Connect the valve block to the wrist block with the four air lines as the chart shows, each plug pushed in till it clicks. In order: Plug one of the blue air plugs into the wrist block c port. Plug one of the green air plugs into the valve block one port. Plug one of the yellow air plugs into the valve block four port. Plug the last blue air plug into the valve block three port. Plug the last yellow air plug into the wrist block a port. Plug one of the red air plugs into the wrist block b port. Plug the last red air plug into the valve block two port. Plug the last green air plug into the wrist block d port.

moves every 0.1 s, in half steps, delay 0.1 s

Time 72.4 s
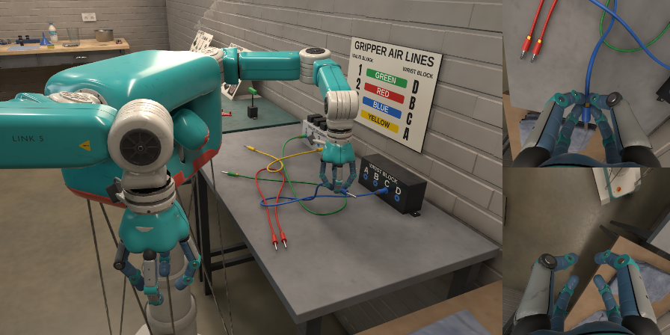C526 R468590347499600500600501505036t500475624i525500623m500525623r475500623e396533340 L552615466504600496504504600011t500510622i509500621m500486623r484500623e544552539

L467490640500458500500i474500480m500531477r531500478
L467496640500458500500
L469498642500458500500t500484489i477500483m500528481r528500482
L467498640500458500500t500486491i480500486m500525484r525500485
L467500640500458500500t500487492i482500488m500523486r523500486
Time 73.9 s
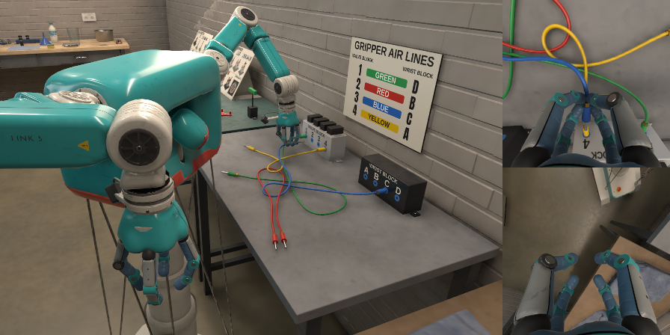C526 R467590347499600500600501505036t500475624i525500623m500525623r475500623e396533340 L533633577510600503411507545010t500510622i510500622m500486623r484500623e489531612

L540530548502492500500t500486492i480500487m500524485r525500485
L538516529t500487492i481500487r524500486
L527506516
L515500509i482500488m500523486r523500487
Lt500488493
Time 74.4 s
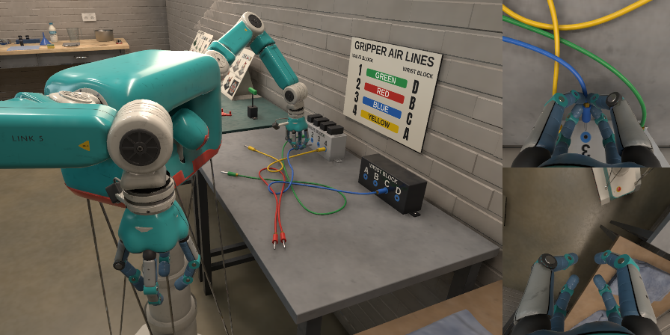C526 R467590347499600500600501505036t500475624i525500623m500525623r475500623e396533340 L543641588509599504408507539010t500509622i510500622m500486623r484500623e494536612

hold
hold
L502496500m500522487
L508498503500498500500
L512498505500498502500r522500487
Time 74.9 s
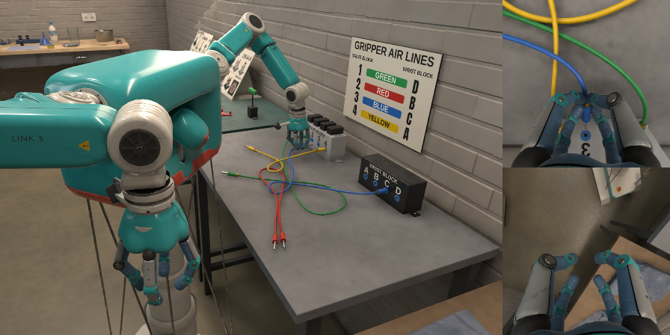C526 R467590347499600500600501505036t500475624i525500623m500525623r475500623e396533340 L544641589509599504408507539010t500510622i510500622m500486623r484500623e494536612

L516498505498498502500
L518498506498498502500
L519498508500498502500
L519498508500498502500
L517496508
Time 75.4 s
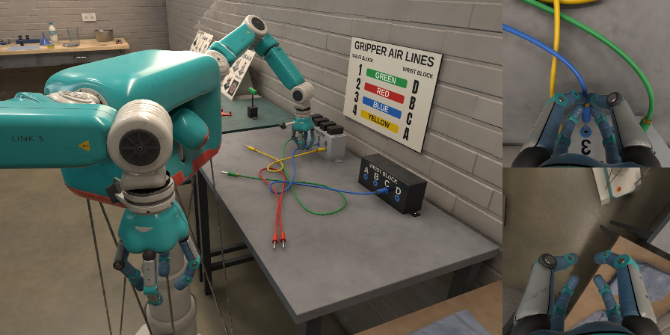C526 R467590347499600500600501505036t500475624i525500623m500525623r475500623e396533340 L549642590507600503407506537010t500510622i510500622m500486623r484500623e497538611

L513496507
L513496507
L513496507
L515496507
L519496508t500486491i480500486m500525484r525500485
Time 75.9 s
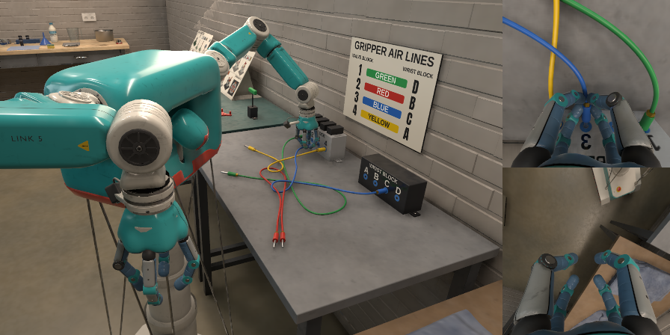C526 R467590347499600500600501505036t500475624i525500623m500525623r475500623e396533340 L552641592506600503407505536010t500510622i510500622m500486623r484500623e499540611

L519496508t500484490i477500484m500527482r527500482
L519496508t500483488i475500481m500529479r530500480
L523494510
L527494512
L529496513t500482488m500530479r530500479
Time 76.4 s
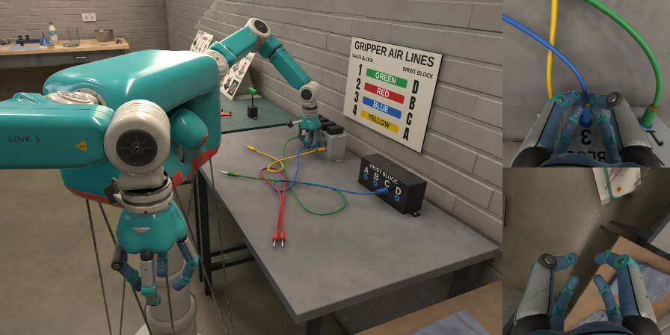C526 R467590347500600500600500505036t500475624i525500623m500525623r475500623e396533340 L555641593506600503407505536010t500509621i509500622m500486623r485500623e500541611

L529496513i474500480m500531478r531500478
L529494513t500481487i473500479m500531477
L531494513
hold
Li474500480m500530478
Lt500482488
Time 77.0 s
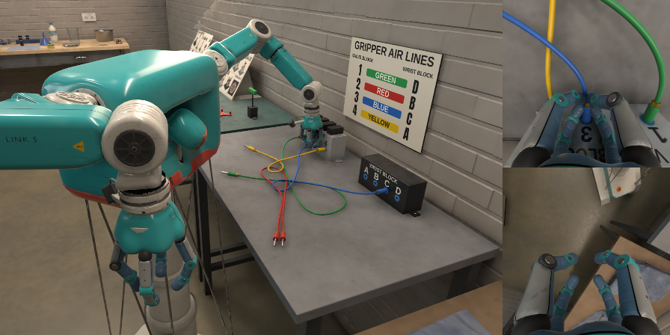C526 R466590347500600500600500505036t500475624i525500623m500525623r475500623e396533340 L556641593506600503407504537009t500509621i509500622m500487623r485500623e502542610

hold
L525494510
L515494507
L504494502500500496500
L494494497
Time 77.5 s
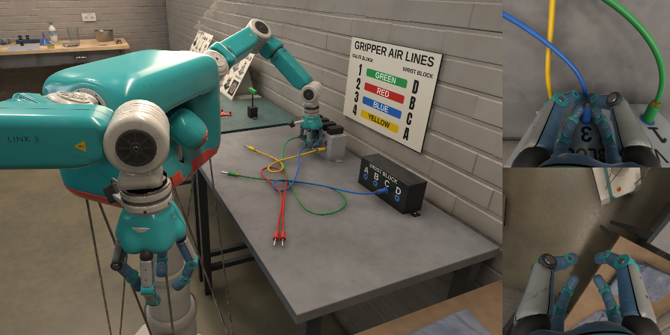C526 R467590347500600500600500505036t500475624i525500623m500525623r475500623e396533340 L556641593506600503407505537009t500509621i510500622m500487623r485500623e501542610

L490494497r531500479
hold
hold
L488496497i475500481m500530478r530500479
L486496495t500490493i483500488m500521486r522500486
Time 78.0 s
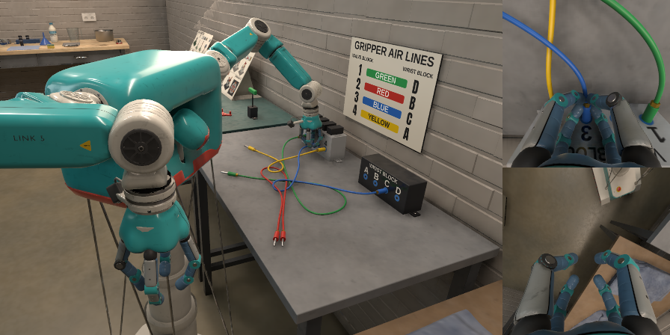C526 R468590347499600500600501505036t500475624i525500623m500525623r475500623e396533340 L556641593508600503407506537009t500509621i509500621m500486623r484500623e500541611

L484496495t500504499i501500498m500504496r505500496
L483494492t500514502i514500502m500491500r493500500
L479488490t500516502i516500502m500490500r491500500
L477476490t500514502i516500502m500489500r491500500
L478458494500498500500t500505501i508500501m500494501r495500501
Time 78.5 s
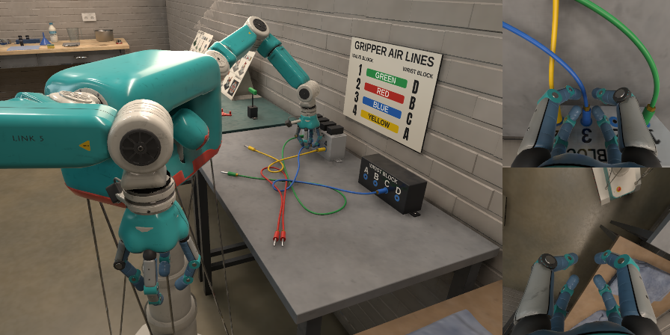C526 R467590347499600500600501505036t500475624i525500623m500525623r475500623e396533340 L553640592508600503407506537031t500523623i521500623m500478623r478500623e499539611

L478440494500494500500i502500500m500498500r498500500
L474412494500482502500t500499500i499500500
L470392493500468502500m500501500r501500500
L470394497500452502500
L472406501498442502500
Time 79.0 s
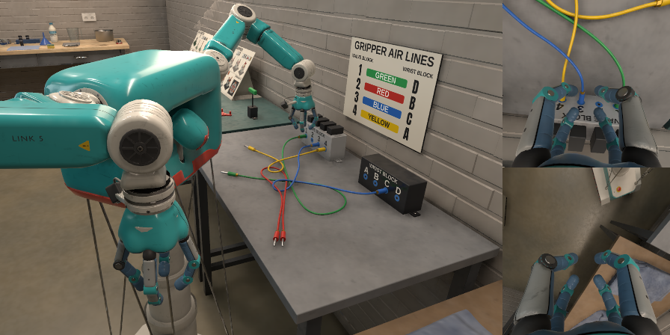C526 R467590347499600500600501505036t500475624i525500623m500525623r475500623e396533340 L546616590506600505401505513037t500525623i525500623m500475623r475500623e484527612

L473424506498438502500
L475442506500438502500e464486499
L475466508500438502500e474492500
L475486508498436502500
L475496508498436502500
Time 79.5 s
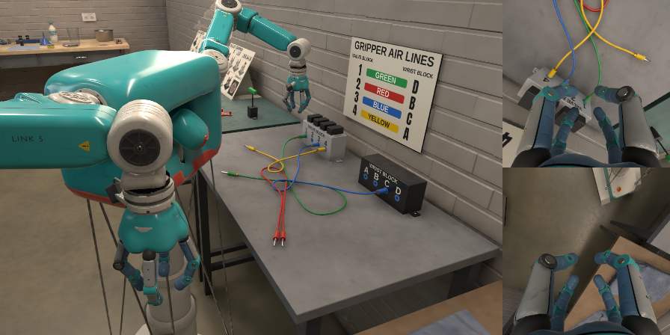C526 R467590347499600500600501505036t500475624i525500623m500525623r475500623e396533340 L539603592502600506408504461037t500525623i525500623m500475623r475500623e475523612

L475496508498436500500
L475496506498436500500
L473496506500438500500
L473496506500438500500
L477496506498440500500
